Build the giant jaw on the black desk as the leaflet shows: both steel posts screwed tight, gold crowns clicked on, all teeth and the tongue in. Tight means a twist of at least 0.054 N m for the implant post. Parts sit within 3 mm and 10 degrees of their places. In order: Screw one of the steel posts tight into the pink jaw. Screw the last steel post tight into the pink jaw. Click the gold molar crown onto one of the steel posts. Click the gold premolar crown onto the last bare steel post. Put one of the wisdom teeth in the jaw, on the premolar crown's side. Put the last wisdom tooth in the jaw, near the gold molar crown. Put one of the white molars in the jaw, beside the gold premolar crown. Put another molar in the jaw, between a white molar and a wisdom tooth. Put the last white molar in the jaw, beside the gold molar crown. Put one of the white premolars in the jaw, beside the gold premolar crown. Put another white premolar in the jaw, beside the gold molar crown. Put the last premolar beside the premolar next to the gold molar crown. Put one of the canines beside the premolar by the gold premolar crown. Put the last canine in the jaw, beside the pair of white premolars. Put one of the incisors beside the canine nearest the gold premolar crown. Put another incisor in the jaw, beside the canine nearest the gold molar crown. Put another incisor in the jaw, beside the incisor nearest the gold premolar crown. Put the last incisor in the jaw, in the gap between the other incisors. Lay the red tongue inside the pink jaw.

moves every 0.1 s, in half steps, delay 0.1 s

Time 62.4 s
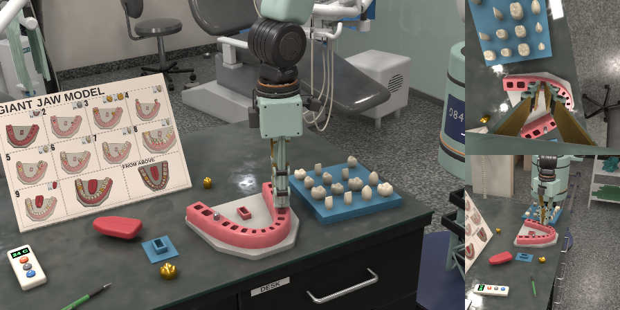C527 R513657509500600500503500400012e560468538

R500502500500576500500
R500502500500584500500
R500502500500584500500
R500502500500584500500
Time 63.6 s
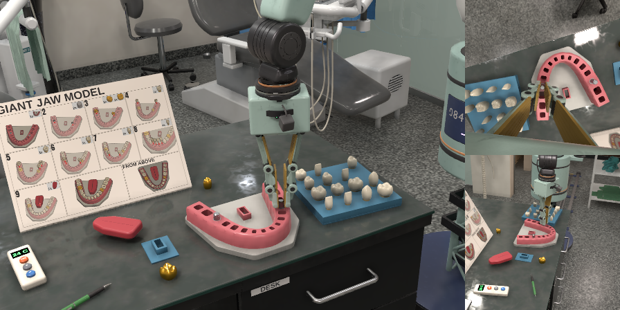C527 R513657509500600500400500507012e560468538

R500502500500582500500
R500502500500582500500
R500502500500584500500
R500502500500584500500
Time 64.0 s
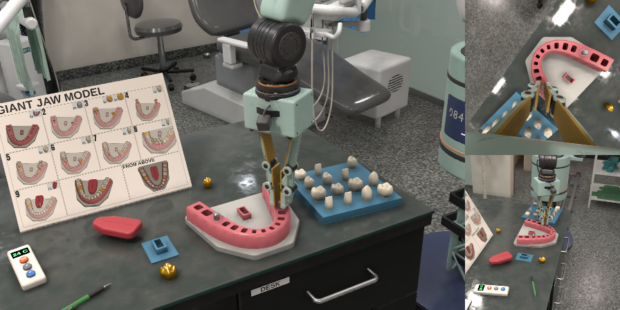C527 R513657509500600500422500562012e560468538

R500502500500584500500
R500502500500582500500
R500502500500582500500
R500502500500584500500
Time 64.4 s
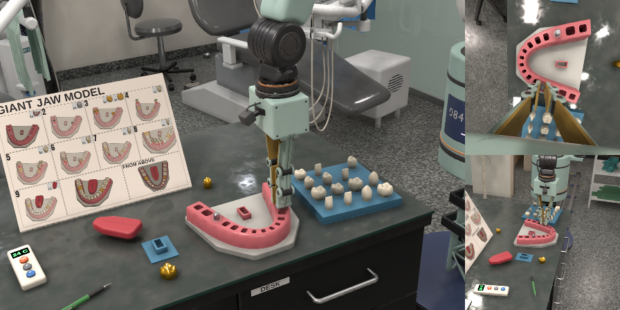C527 R513657509500600500471500596012e560468538

R500502500500584500500
R500502500500582500500
R500502500500582500500
R500502500500584500500
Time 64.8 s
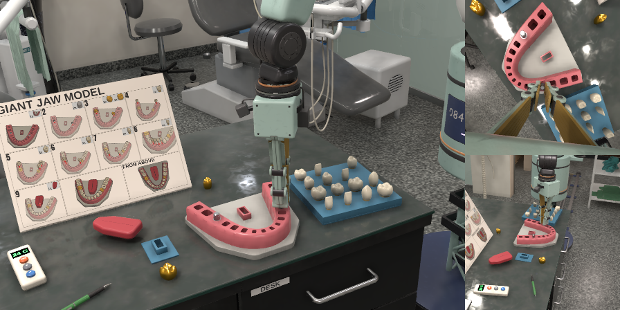C527 R513657509500600500531500595012e560468538

R500502500500584500500
R500502500500582500500
R500502500500582500500
R500502500500584500500
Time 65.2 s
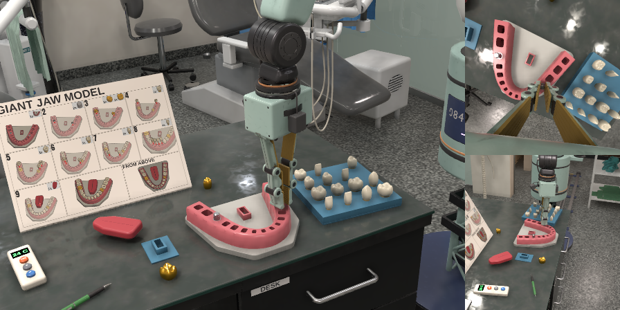C527 R513657509500600500579500561012e560468538

R500502500500584500500
R500502500500584500500
R500502500500582500500
R500502500500582500500
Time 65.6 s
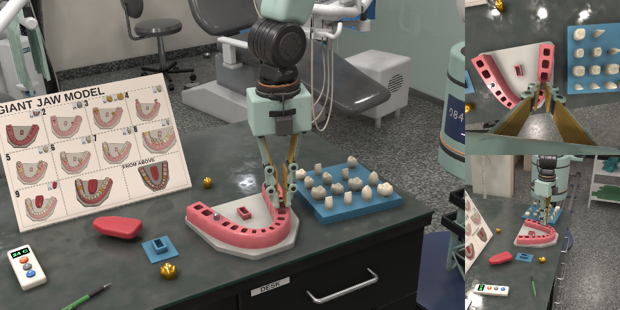C527 R513657509500600500600500505012e560468538

R500502500500584500500
R500502500500584500500
R500502500500574500500
R500502500500542500500
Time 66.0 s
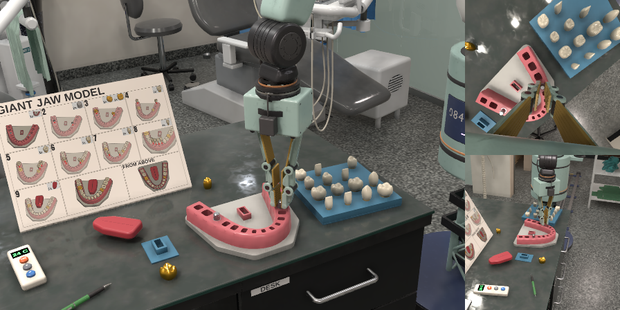C527 R513657509500600500585500447012e560468538

R500502500500514500500
hold
hold
R500502500500498500514
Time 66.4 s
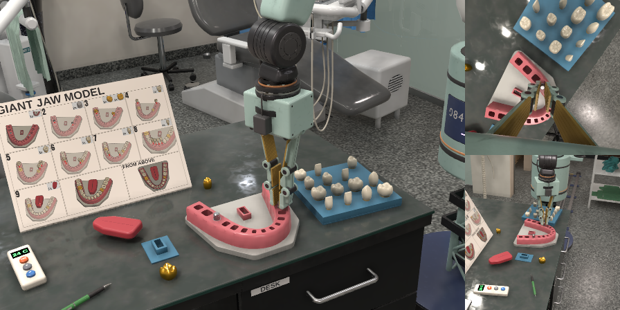C527 R513657509500600500573500432012e560468538

R500502500500498500509
hold
R500502500500500500500
R500500500500490500500
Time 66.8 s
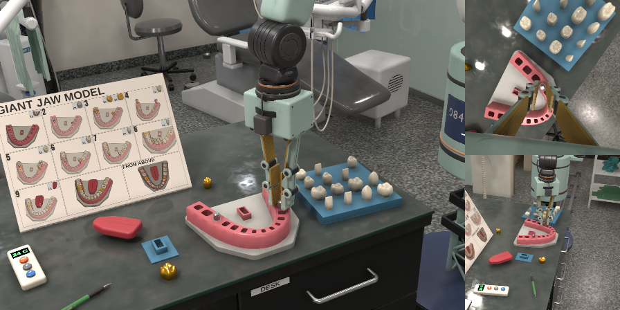C527 R513657509500600500574500432021e560468538

R500500500500460500500
R500500500500430500500
R500500500500418500500
R500500500500416500500
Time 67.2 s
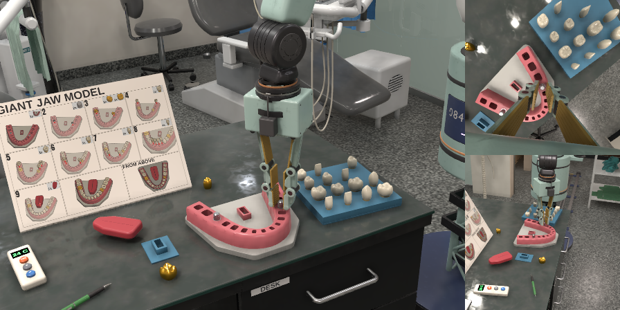C527 R513657509500600500592500460021e560468538

R500500500500416500500
R500500500500416500500
R500500500500418500500
R500500500500418500500
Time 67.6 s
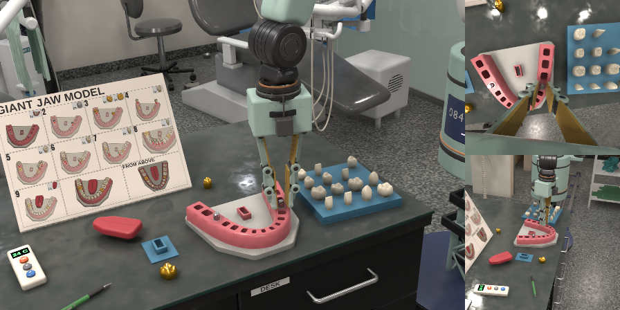C527 R513657509500600500599500512021e560468538

R500500500500416500500
R500500500500416500500
R500500500501418498500
R500500500501418498500
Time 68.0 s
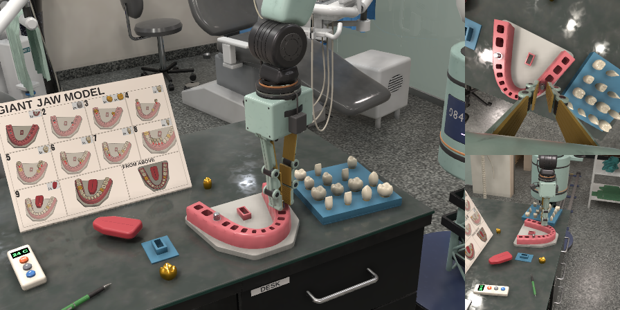C527 R513657509500600500570500572021e560468538

R500500500500416500500
R500500500500416500500
R500500500500418500500
R500500500500418500500
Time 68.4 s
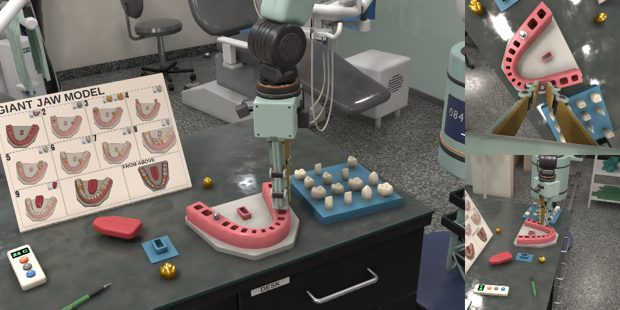C527 R513657509500600500516500599021e560468538

R500500500500416500500
R500500500500416500500
R500500500500416500500
R500500500500418500500
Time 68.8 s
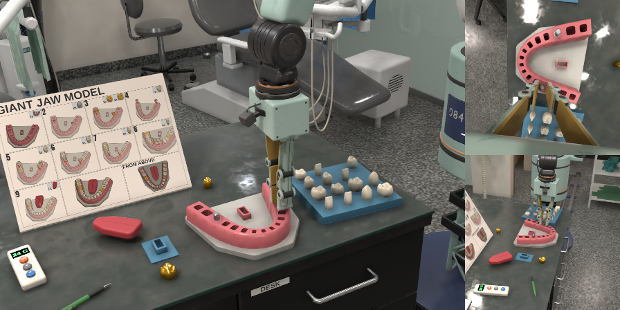C527 R513657509500600500457500590021e560468538

R500500500500418500500
R500500500500418500500
R500500500500416500500
R500500500500416500500
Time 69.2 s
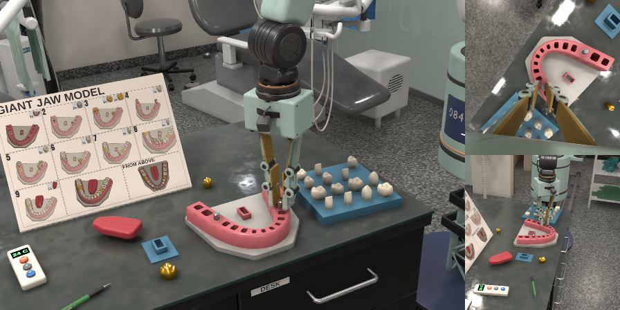C527 R513657509500600500414500551021e560468538

R500500500500418500500
R500500500500418500500
R500500500500416500500
R500500500500416500500
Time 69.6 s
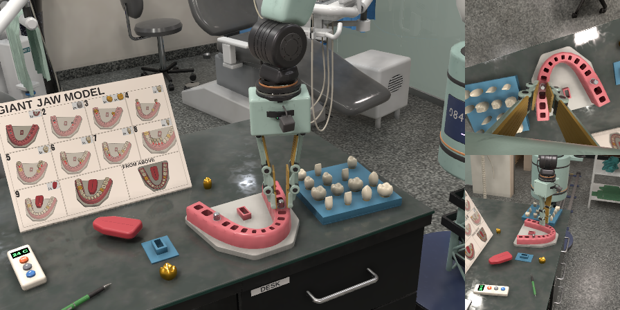C527 R513657509500600500400500492021e560468538

R500500500500418500500
R500500500500418500500
R500500500500418500500
R500500500500416500500
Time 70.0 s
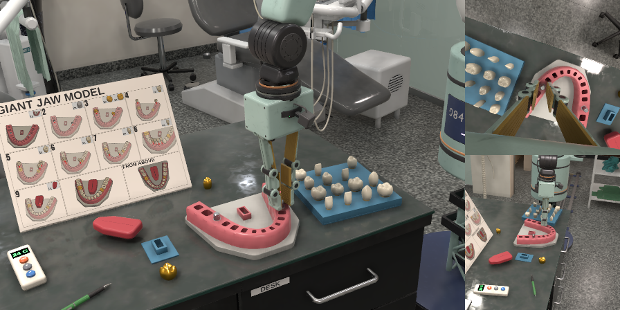C527 R513657509500600500422500437021e560468537

R500498500500416500500
R500500500500416500500
R500500500500418500500
R500500500500420500500
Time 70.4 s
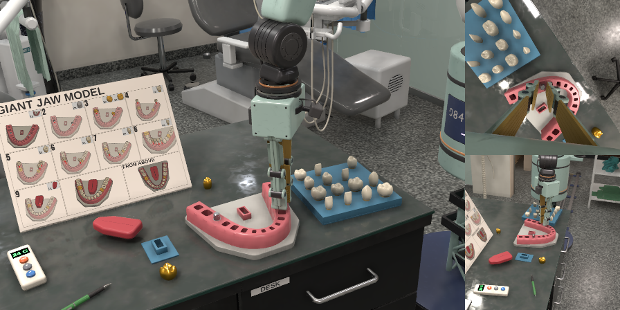C527 R513657509500600500465500406021e560468538

R500500500501444498500
R499500502500476500500
R498500499500496500500
R500500500
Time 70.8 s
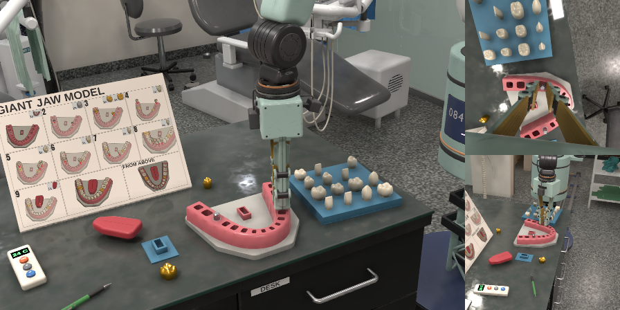C527 R513657509500600500505500400021e560468538

R500500500500502500487
hold
hold
hold
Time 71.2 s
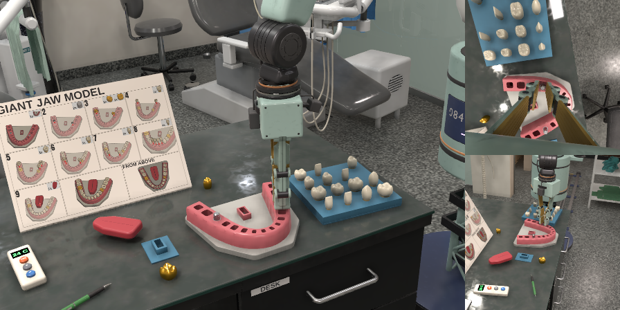C527 R513657509500600500504500400015e560468538

hold
hold
R500500500500502500500
R500500500500526500490
R500500500500558500500
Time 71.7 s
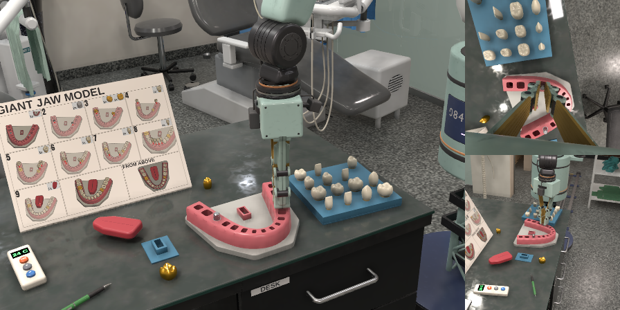C527 R513657509500600500503500400012e560468538

R500500500500578500500
R500500500500584500500
R500500500500584500500
R500500500500584500500
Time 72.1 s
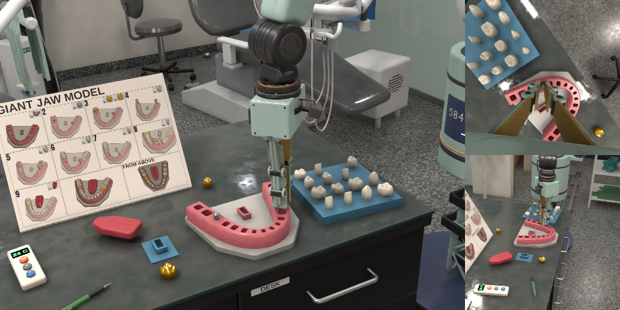C527 R513657509500600500456500410012e560468538

R500500500500584500500
R500500500500582500500
R499500502500582500500
R499500502500584500500
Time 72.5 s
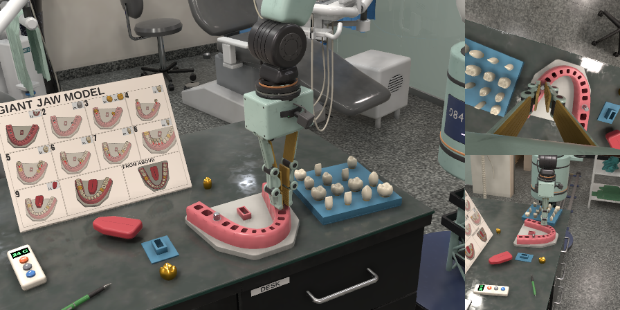C527 R513657508500600500412500452012e560468538

R499500502500584500500
R500500500500582500500
R500500500500584500500
R500500500500584500500
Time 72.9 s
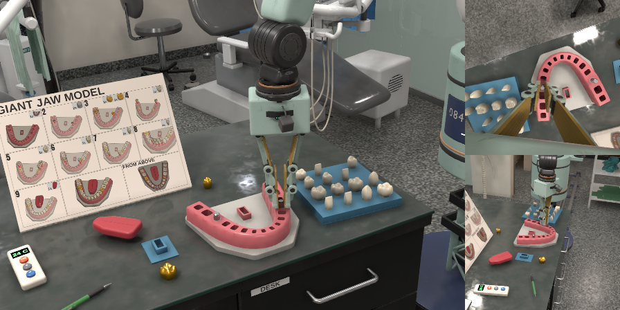C527 R513657508500600500400500510012e560468538

R501500502500582500500
R501500502500584500500
R502500501501584498500
R502500501501584498500
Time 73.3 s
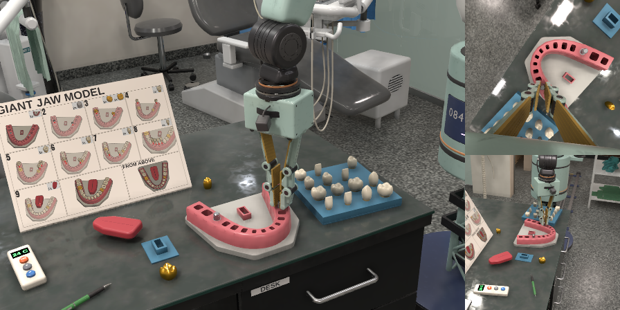C527 R513657509499600500424500565012e560468538

R502500501500582500500
R502500501500582500500
R502500501500582500500
R502500501501584498500
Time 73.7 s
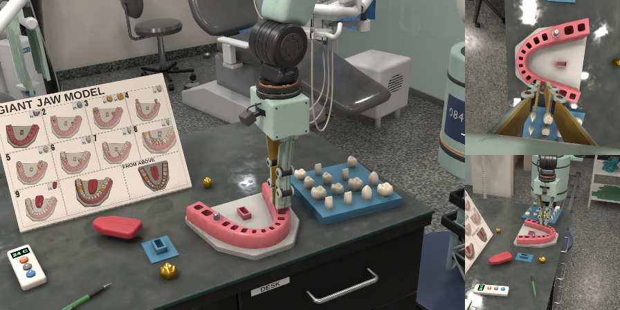C527 R513657509499600500474500597012e560468538

R502500501500584500500
R502500501501584498500
R502500501500582500500
R502500501500582500500
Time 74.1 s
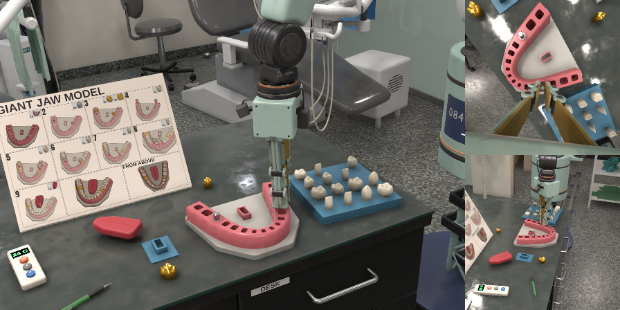C527 R513657509500600500526500596012e560468538

R502500501498584499500
R500500500501584498500
R502500501500582500500
R502500499500582500500
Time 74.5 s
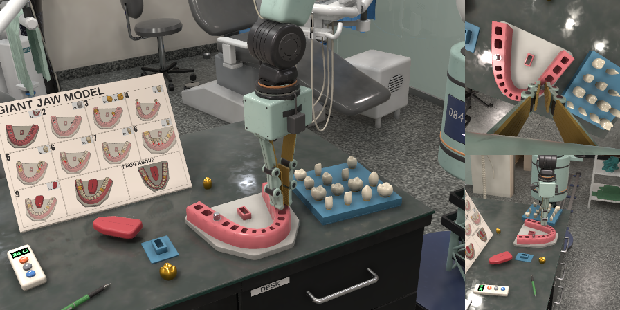C527 R513657509500600500581500558012e560468538

R501500498498582499500
R500500500498584499500
R500502500500584500500
R500502500500582500500
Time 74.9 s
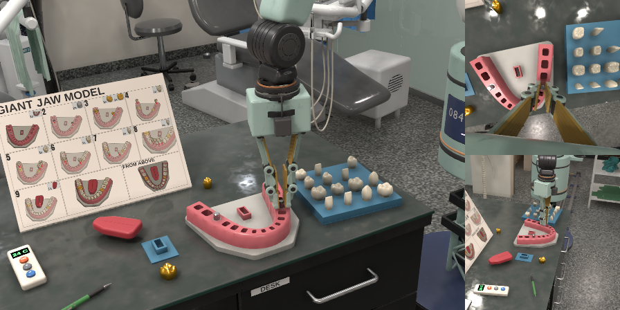C527 R513657509500600500600500502012e560468538

R501502498500582500500
R501502498500584500500
R501502498500568500500
R500500500500536500500
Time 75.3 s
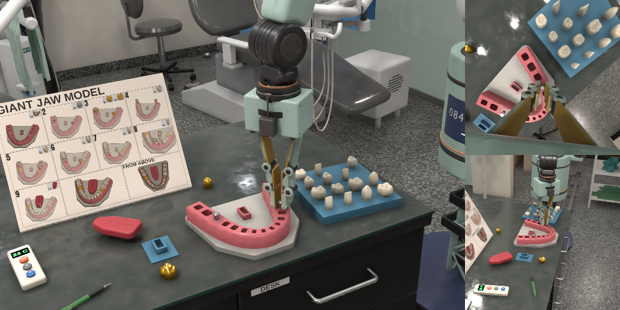C527 R513657509500600500583500445012e560468537

R500500500500510500500
hold
hold
R500500500500500500514
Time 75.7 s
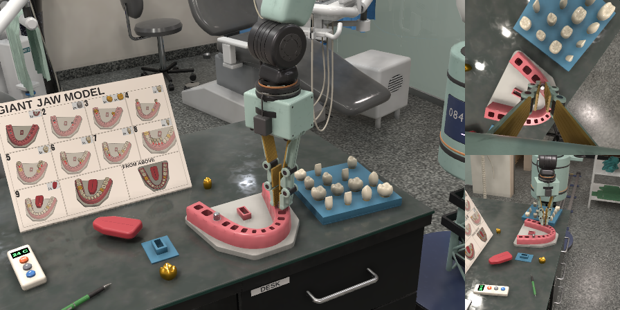C527 R513657509500600500573500432012e560468538

R500500500500500500509
hold
hold
R500500500500484500500
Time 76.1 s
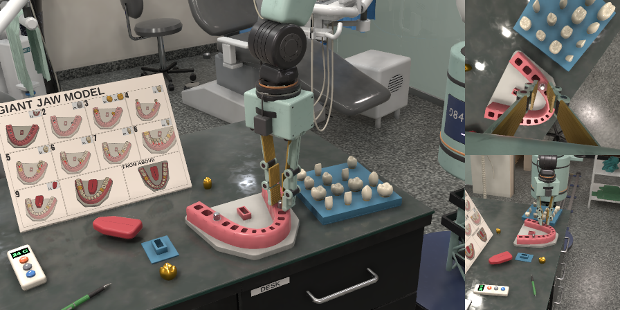C527 R513658509500600500573500432023e560468538

R500500500500452500500
R500500500500428500500
R500500500500418500500
R500500500500416500500
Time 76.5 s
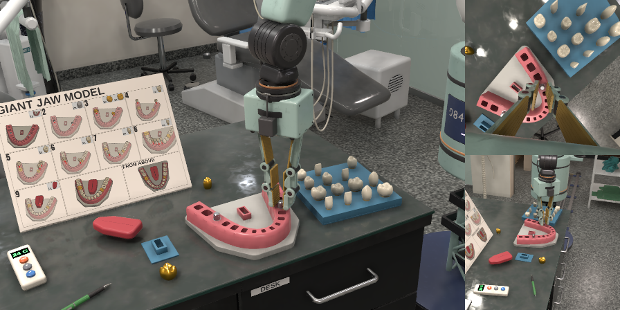C527 R513658509500600500590500456021e560468537

R500500500500416500500
R500500500501416498500
R500500500501418498500
R498502499500418500500
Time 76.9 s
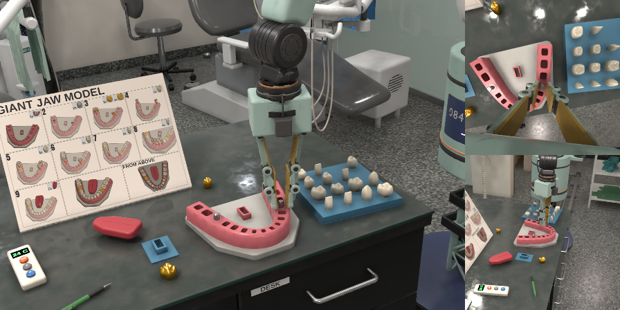C527 R513657509500600500599500515021e560468537

R500500500500416500500
R500500500500416500500
R500500500500416500500
R500500500500418500500
